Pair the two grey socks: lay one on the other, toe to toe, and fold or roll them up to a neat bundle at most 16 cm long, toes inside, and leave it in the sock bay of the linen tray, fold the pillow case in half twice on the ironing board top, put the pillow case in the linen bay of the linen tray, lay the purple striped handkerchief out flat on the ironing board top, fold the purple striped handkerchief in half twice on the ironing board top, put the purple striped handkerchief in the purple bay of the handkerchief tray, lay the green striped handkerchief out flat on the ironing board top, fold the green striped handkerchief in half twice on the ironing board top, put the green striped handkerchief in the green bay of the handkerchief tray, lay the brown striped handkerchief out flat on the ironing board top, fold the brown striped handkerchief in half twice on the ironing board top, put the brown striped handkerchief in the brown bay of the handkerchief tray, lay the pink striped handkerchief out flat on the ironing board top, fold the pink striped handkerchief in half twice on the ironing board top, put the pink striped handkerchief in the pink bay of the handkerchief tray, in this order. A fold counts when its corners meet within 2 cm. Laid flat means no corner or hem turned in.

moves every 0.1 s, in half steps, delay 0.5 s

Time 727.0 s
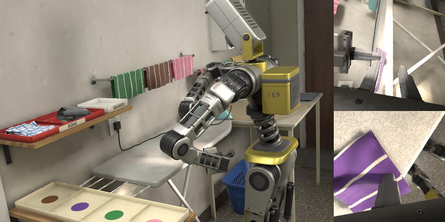C514 R513657677500600500599500514000e552571729 L525657654476522594506597478035e496605559

R500502500
hold
R499502498
R500502496
R501504490
R501504490
R501502490
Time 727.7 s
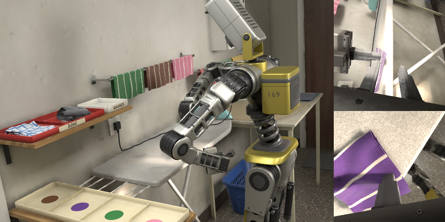C514 R513657677500600500599500514000e552571729 L525657654476522594506597478035e496605559

R500502488
R500502488
R501502490
R502502492
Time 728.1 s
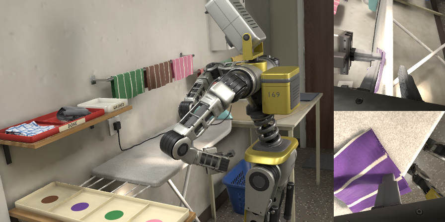C514 R513657676500600501599500514000e551572729 L525656654476522594506597478035e496605559

R501502495
hold
hold
R499494498
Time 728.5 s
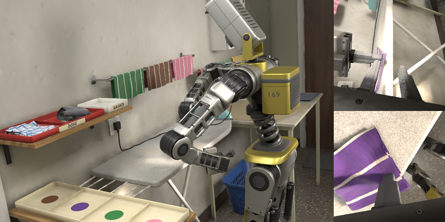C514 R513657674500600501599500514000e550572727 L525657654476522594506597478035e496605559

R499484498
R499474503
R501468509
R502470520497502499500
R502474527
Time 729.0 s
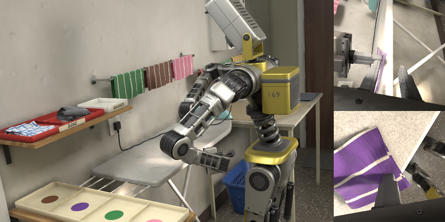C514 R513656673500600500599500514000e550572727 L525657654476522594506597478035e496605559

R501484525500500500500
R500490516
R500496507
hold
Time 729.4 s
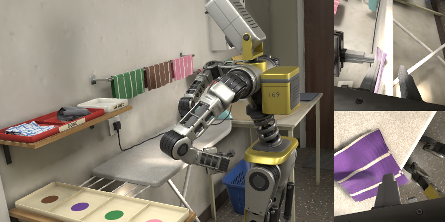C514 R513650675500600500599500513000e552568730 L525656654476522594506597478035e496605559

hold
R499492514501504506500
R499484531504508514514
R497476543504512523508
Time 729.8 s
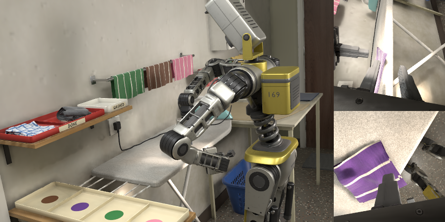C514 R513648679500600500599500513000e554566733 L525657654476522594506597478035e496605559

R493472548505514529510
R492470551505516529500e541470534
R491472549505516529503
R493472548505516529500
R492472546505516529504
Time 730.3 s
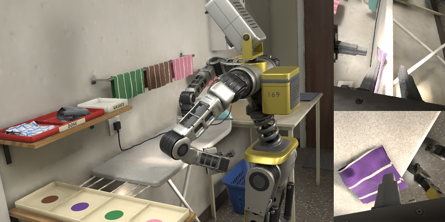C514 R513645684493600501599507509013e559563737 L525657654476522594506597478035e496605559

R488472544505516529500
R485476543505516529504
R485474546506516531500
R487474546506516531504
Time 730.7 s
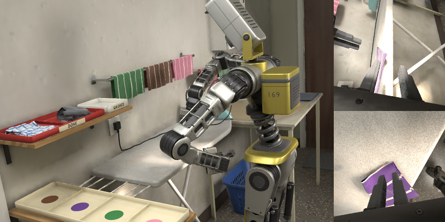C514 R511639695470595507595530498013e568559745 L525657654476522594506597478035e496605559

R488474544505516529500
R486474540505516529504
R484474541505516529500
R484474544505516529504
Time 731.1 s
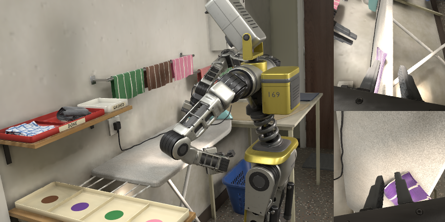C514 R508633705451586516585551488021e577559750 L525657654476522594506597478035e496605559

R484472541506516531500e516510507
R485470538507516528500
R485478530506512522500
R489488520503508517500
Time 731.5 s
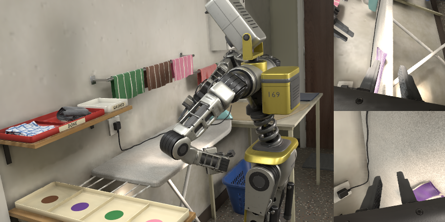C514 R505627714435571526569570481029e583562753 L525657654476522594506597478035e496605559

R495494512
R499498503501500502505
hold
R499500498500500500500
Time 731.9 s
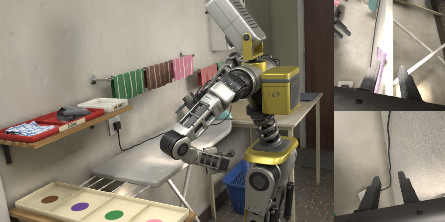C514 R502621723425555537550584477033e586564754 L525656654476522594506597478035e496605559

R500500500500500500497
hold
hold
hold
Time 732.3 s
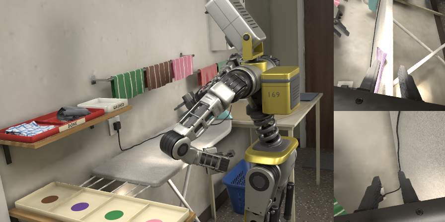C514 R501619725423550540545586477038e586565755 L525657654476522594506597478035e496605559

L500498504
L499496510
L495498515
L494500517500500500503
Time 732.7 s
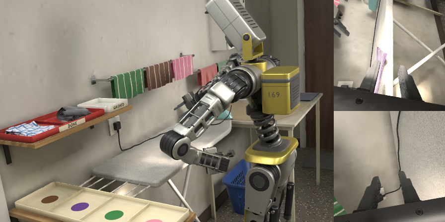C514 R501619725423550540545587477035e586565755 L525657654476522594506597478035e496605559

L493502520
L494502522500500500495
L493502520
L495500519
L494500517
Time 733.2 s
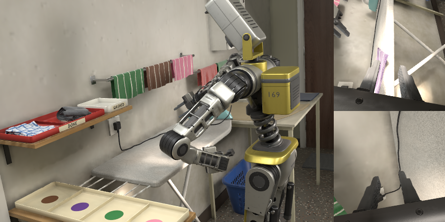C514 R501619725423550540545586477035e586565755 L524656656476522594506597478035e495606560

L494502517
L494502517
L492500518500500500503
L492498518
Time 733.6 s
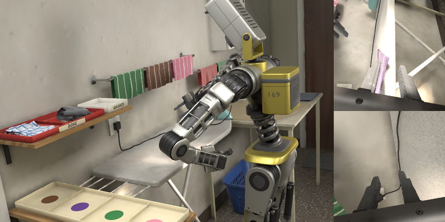C514 R501619725423550540545586477035e586565755 L523657661476522594506597478033e495607564

L493498520500500500497
L495498519
L496496516
L496490509
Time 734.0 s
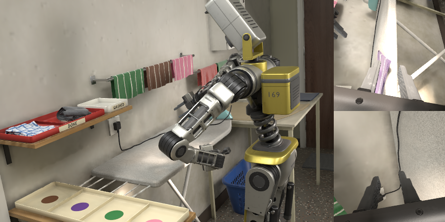C514 R501619725423550540545586477035e586565755 L522657665476522594506597478033e494608566

L498482504
L497480502e491488501
L494482501500500500503
L492488502
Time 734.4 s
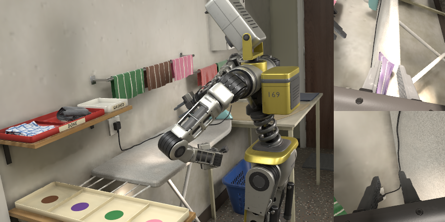C514 R501619725423550540545586477035e586565755 L520656669476522594506597478030e493609569

L492494502500500500495
L494498501
hold
hold
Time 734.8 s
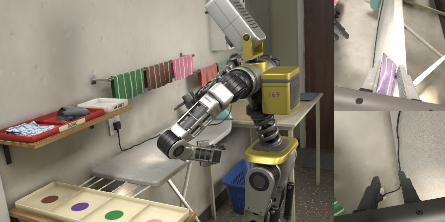C514 R501619725423550540545587477035e586565755 L519653670476522594506597478031e492607569

hold
hold
hold
L498500501
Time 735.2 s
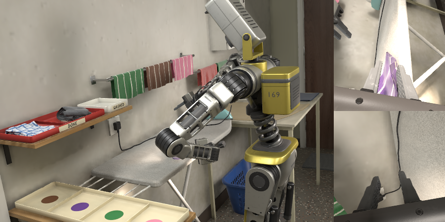C514 R501619725423550540545586477035e586565755 L518651671476522594506597478028e492606568

L498502504
L496502505
L494502506
L492500507
L493500504
L494500501
L494500501498498501500
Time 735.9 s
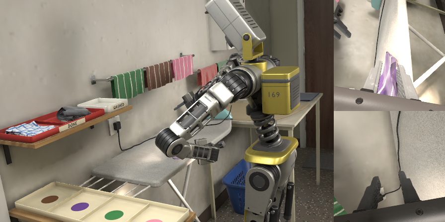C514 R501619725423550540545586477035e586565755 L517652671476522594506597478028e491606569

hold
L500500500500500500500
hold
hold
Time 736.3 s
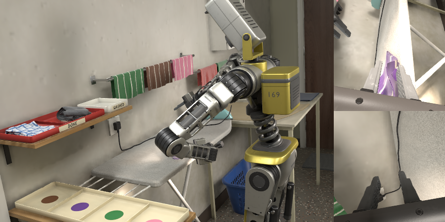C514 R501619725423550540545586477035e586565755 L516652672476522594506597478028e491606569

hold
hold
L502506499500500500492
L501510497500502500484
L501510497
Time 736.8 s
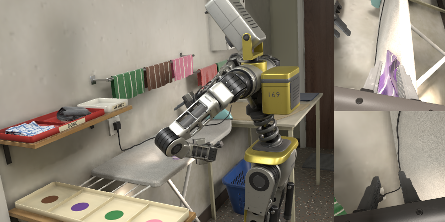C514 R501619725423550540545586477035e586565755 L515652672475523594505597478028e491606569

L501510497500500500494
L502510499
L501508497
L499506498
L499506498
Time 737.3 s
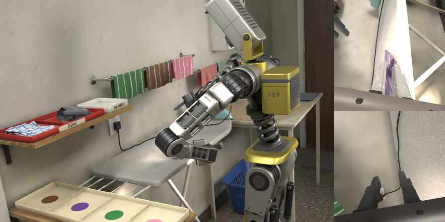C514 R501619725423550540545586477035e586565755 L516653672476523594505597478012e491606569

hold
hold
hold
L499502498
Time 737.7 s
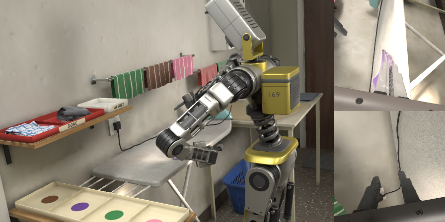C514 R501619725423550540545587477035e586565755 L516655671476522594505597478003e492607569

L497496499
L497490499
L498482501499500498500
R500500500 L498480501
L498482501
L499486503e493492504
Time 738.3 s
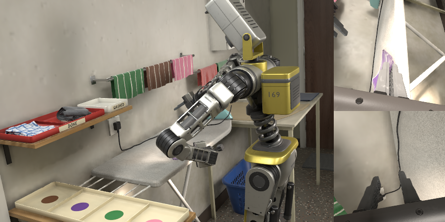C514 R501620725423550540545586477035e586565755 L516655671476522594505597478003e492607569

L499490503
hold
hold
hold
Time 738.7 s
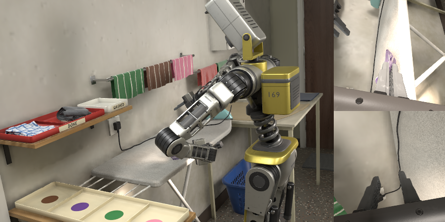C514 R501619725423550540545587477035e586565755 L515651671476523594506597478003e491605568

L500506500
L500512500
L502518499
L502520496501498502500
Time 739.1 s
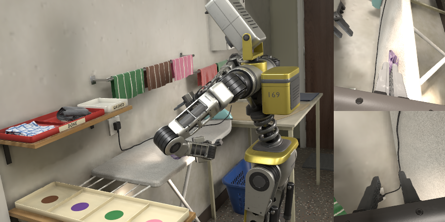C514 R501620725423550540545586477035e586565755 L515649672476523594506597478003e490604568

L501518497
L500512500500500500509
L498500501
L498496501500500500513
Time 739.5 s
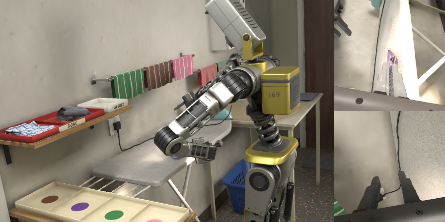C514 R501620725423550540545586477035e586565755 L515652672476523594506597478003e491605569

L499494503
L498500501497500499503
L503500501
L506502499
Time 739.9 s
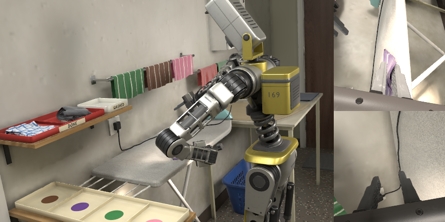C514 R501619725423550540545587477035e586565755 L515654671475522594506597478012e492606569

L510504497
L513504495
L518508494
L519512494
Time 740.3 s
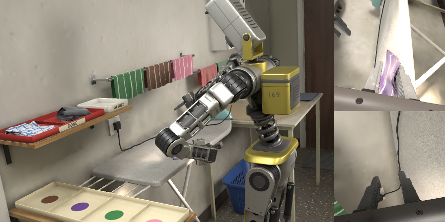C514 R501620725423550540545586477035e586565755 L515652672475522594505598479026e491606569

L518516494
L517522493
L517526493
L517530493e501504506
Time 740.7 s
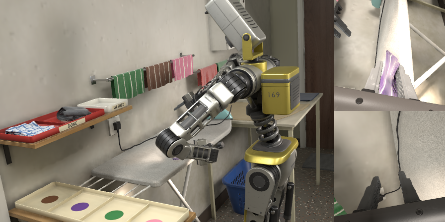C514 R500620725423550540545586477035e586565755 L517652671474521594505598479025e492607569

L517530493
hold
hold
hold
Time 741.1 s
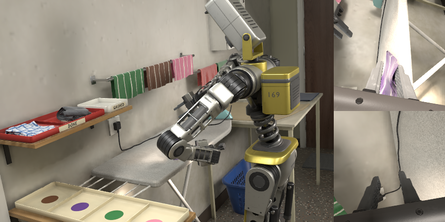C514 R500619725423550540545587477035e586565755 L517652671473518595503598482023e493608569

L511520496
L506510499
L500500500
L498492501
L498488501
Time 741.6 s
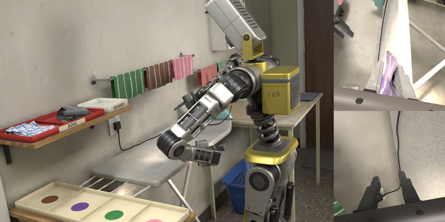C514 R501620725423550540545586477035e586565755 L517653671473517595502598483023e493608570

L498488501
L498494501
hold
hold
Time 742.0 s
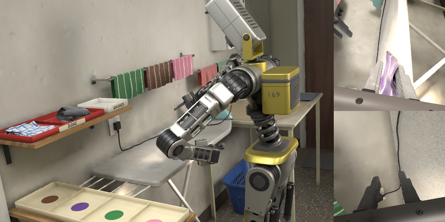C514 R501620725423550540545586477035e586565755 L517652671475521594505598479026e492606569

hold
L499504498499500498492
L501508497499500498483
L501510497
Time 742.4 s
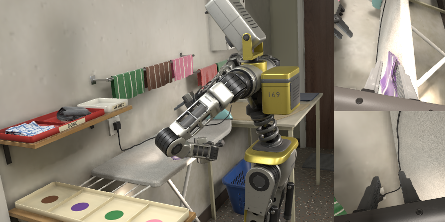C514 R501619725423550540545587477035e586565755 L517650671475522594505597478026e491605568

L502510496500500500495
L502510496
L502510499
hold
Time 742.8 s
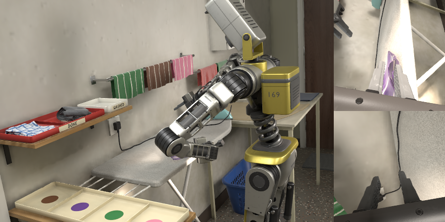C514 R501619725423550540545586477035e586565755 L517651671475523594506597478008e491605568

hold
L500500500500500500490
hold
hold
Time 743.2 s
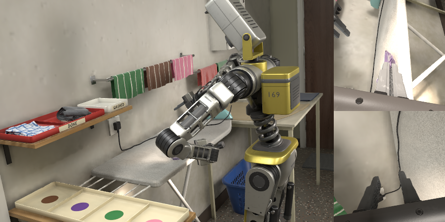C514 R501619725423550540545586477035e586565755 L517653670475523594506597478003e492606568

L499496498
L497490499
L494486501
L492482502
L490480503501502502500
L491480505e489484502
L491482505500500500500
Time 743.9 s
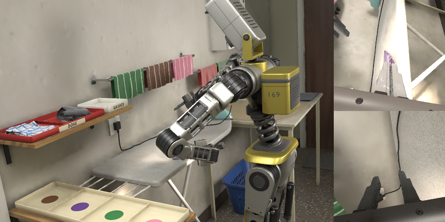C514 R501620725423550540545586477035e586565755 L517652670475523594506597478002e492606568

L491484505
L493488504
L497492502
L498498501
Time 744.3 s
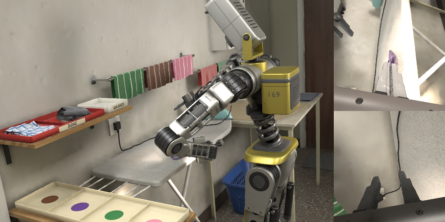C514 R501620725423550540545587477035e586565755 L515648671476522594505597478002e490603567

hold
hold
L500500500
hold
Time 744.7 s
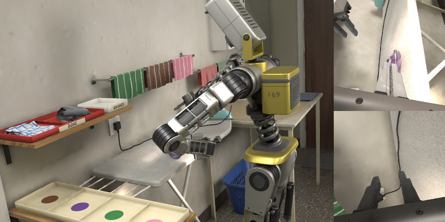C514 R501620725423550540545586477035e586565755 L514645672476523594505597478002e489601567

L503502498
L509506495
L515510494
L517514493
L517516493
L517516493
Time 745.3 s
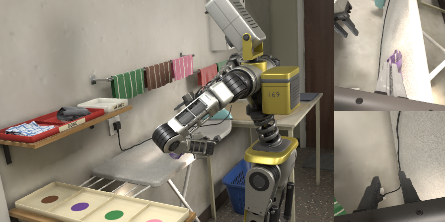C514 R501620725423550540545586477035e586565755 L514645672476523594505597478002e489601567

L517516493
L514518492
L512520493
L511520496
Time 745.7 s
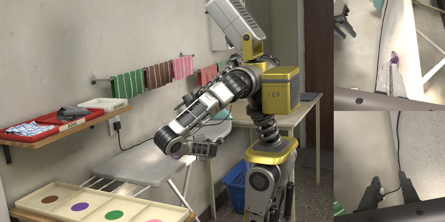C514 R501620725423550540545586477035e586565755 L517648670476523594505597478002e491604567

L508520498
L503522498
L502518499e501506509
L500514500
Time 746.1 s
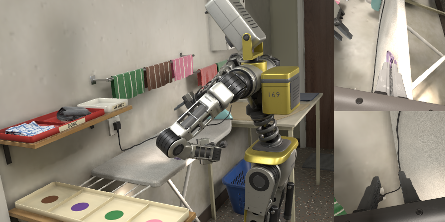C514 R501620725423550540545586477035e586565755 L520652669476523594505597478002e493607567

hold
hold
hold
hold
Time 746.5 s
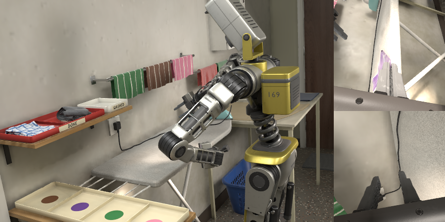C514 R501620725423550540545586477035e586565755 L522656668476522594505597478002e494609568

E508500
E532497
E565493
E594489
E608488
E603489
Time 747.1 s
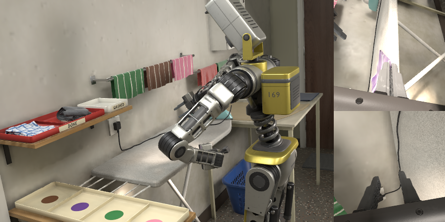C514 R501619725423550540545587477035e586565755 L522657668476522595505598479002e494609569

E579491
hold
hold
hold
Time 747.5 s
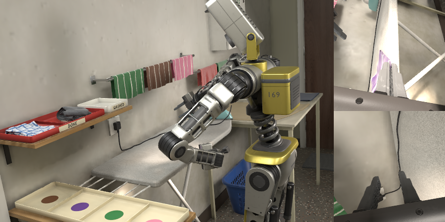C514 R501620725423550540545587477035e586565755 L522657668476522595505598479002e494609569

hold
hold
hold
hold
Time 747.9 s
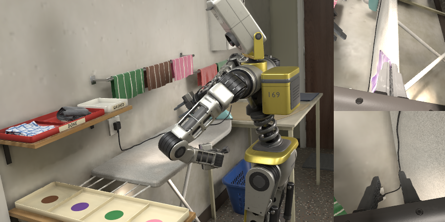C514 R501619725423550540545587477035e586565755 L522657668476522595505598479002e494609569

L494488501
L490470503
L481452506498498498500
L473442509
L466440513496500500500e477456493
L462444514494500499500
